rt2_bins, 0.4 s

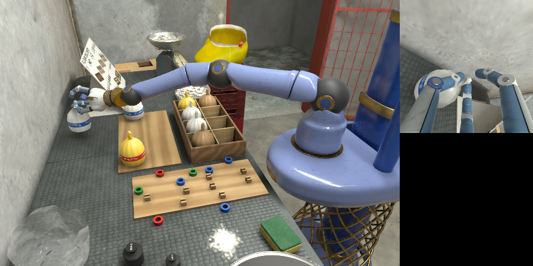R 849 -408 154, 87 -45 -23, -30 -82 49, 21, tips 0 -13 147, 24 14 147, -12 9 150. Base. Camera 591 661 632, -18 -83 -53, -98 22 -1

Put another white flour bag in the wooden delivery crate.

0 110 130 147 128 128 131 243 128 128 128 128 128 128 128 128 128 128 128 128
